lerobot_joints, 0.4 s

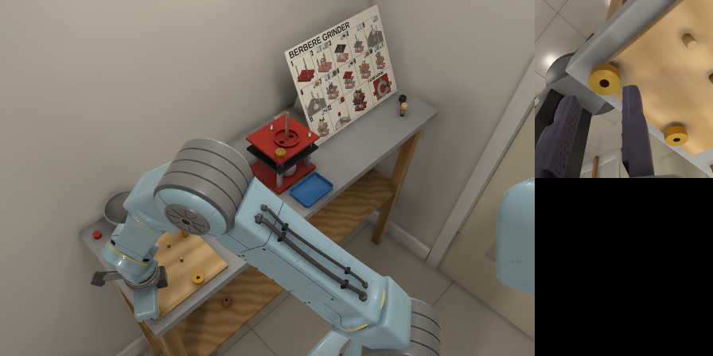R joints -32 42 -6 110 0 33 132, 494 221 853, 0 0 -100, 86 -50 0, 35. Torso joints 523. Base. Camera 19 331 1705, 49 -46 -74, -69 -73 0
{"j1.pos": -31.7, "j2.pos": 41.9, "j3.pos": -6.2, "j4.pos": 109.7, "j5.pos": -0.3, "j6.pos": 33.3, "j7.pos": 131.6, "grip.pos": 49, "t1.pos": 523.4, "forward.pos": 0.0, "left.pos": 0.0, "turn_left.pos": 0.0}

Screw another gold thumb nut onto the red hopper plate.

{"j1.pos": -31.5, "j2.pos": 43.8, "j3.pos": -6.0, "j4.pos": 109.8, "j5.pos": 0.8, "j6.pos": 31.0, "j7.pos": 131.9, "grip.pos": 49, "t1.pos": 523.4, "forward.pos": 0.0, "left.pos": 0.0, "turn_left.pos": 0.0}
